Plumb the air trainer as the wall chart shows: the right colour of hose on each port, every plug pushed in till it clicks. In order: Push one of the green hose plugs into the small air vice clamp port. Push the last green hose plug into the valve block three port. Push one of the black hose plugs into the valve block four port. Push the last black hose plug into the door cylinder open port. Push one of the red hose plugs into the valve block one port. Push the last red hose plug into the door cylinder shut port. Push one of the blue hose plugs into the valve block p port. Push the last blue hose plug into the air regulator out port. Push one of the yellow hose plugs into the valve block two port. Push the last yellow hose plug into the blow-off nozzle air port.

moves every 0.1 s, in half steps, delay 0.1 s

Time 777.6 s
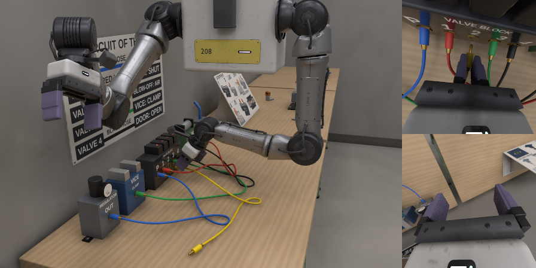C519 R438550421502587452457457421094e434563505 L481632557447582521537500593012e580600516

L482498509
L481500507
L484500506
L483498508e480500500
L481496508
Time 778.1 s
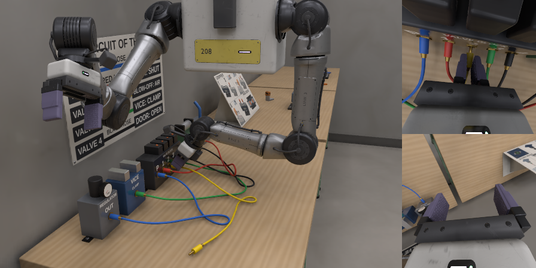C519 R438550421502587452457457421094e434563505 L477632559447583521536500593012e576600518

L473496510501500503500
L471496511502500505500
L468492511
L468492511
L476494509
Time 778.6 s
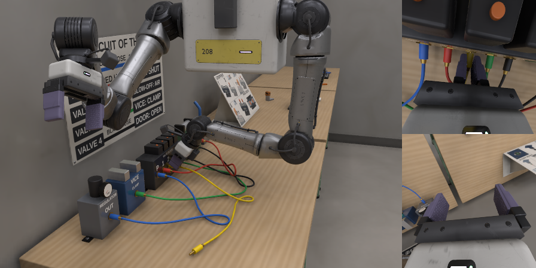C519 R439550421502587451457457421094e434563505 L474632560448583520536500593012e572600519

L486496507502500505500
L492498503
L497500501501500503500
L503500499
L503500499500500500500
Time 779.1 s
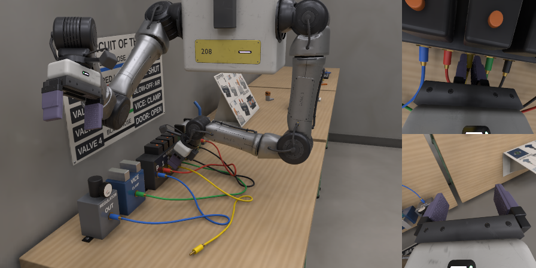C519 R438550421502587452457457421094e434563505 L474632560448583521537500593012e573600519

hold
hold
L503500499500500500511
hold
hold
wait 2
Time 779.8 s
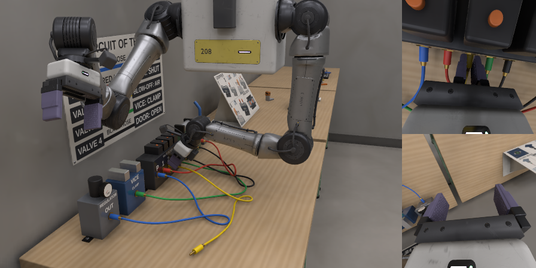C519 R438550421502588452457457421094e434563505 L474632560447583521537500593017e573600519

hold
L505490498
L516472494
L527456480500496500500
L535446459500488500500
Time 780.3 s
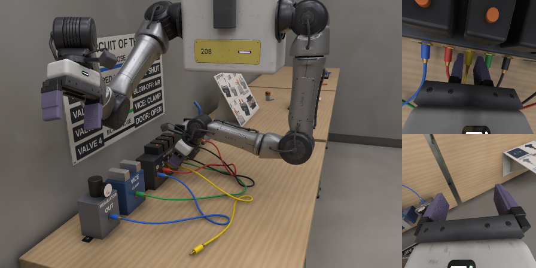C519 R438550421502588452457457421094e434563505 L475629560448583521537500593023e575600518

L536454433500480500500
L531474411500472500500
L524492397500468500500
L521500395500464500500
L520500397499462502500
